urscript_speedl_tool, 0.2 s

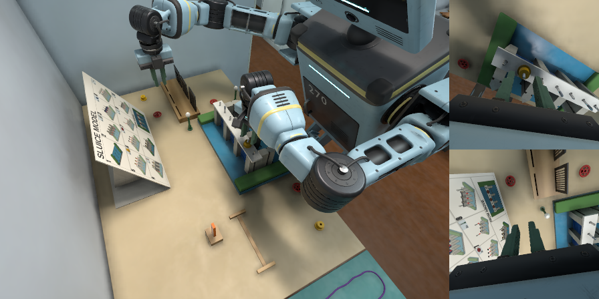R -225 520 707, -1 100 -1, 90 1 44, 18. L 88 593 512, -1 100 0, -66 0 75, 36. Base. Camera 757, 1 79 61, 100 -1 0

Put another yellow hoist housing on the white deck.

speedl(in_tool([0.000, 0.000, 0.000, 0.00, 0.00, 0.00]), a=5) # right
rq_move(213) # right
speedl(in_tool([0.000, 0.000, -0.079, 0.00, 0.00, 0.00]), a=5) # left
rq_move(172) # left
set_base([0.000, 0.000, 0.00])
